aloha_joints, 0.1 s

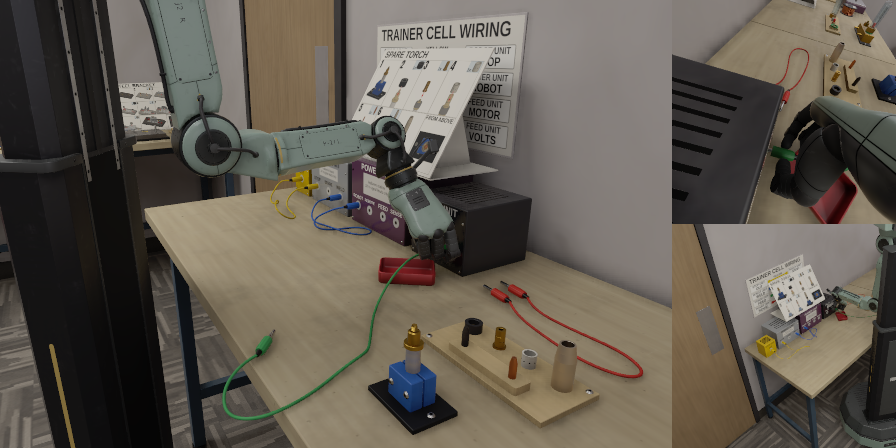R joints -33 0 93 -27 -80 105, 517 184 39, 20 33 -92, 45 -87 -22, 9, tips 20 35 128, 26 71 131, 8 54 76, -14 52 68. Torso joints 831. Base. Camera 424 -794 430, -11 94 -32, 99 11 -1
[-0.576, 0.000, 1.630, -0.472, -1.403, 1.841, 0.07, 0.020, 0.035, 0.128, 0.026, 0.071, 0.131, 0.008, 0.054, 0.076, -0.014, 0.052, 0.068, 0.831, 0.000, 0.000, 0.000]

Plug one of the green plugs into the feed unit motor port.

[-0.580, -0.033, 1.662, -0.473, -1.402, 1.845, 0.14, 0.021, 0.032, 0.128, 0.024, 0.078, 0.131, 0.008, 0.053, 0.083, -0.014, 0.050, 0.073, 0.831, 0.000, 0.000, 0.001]
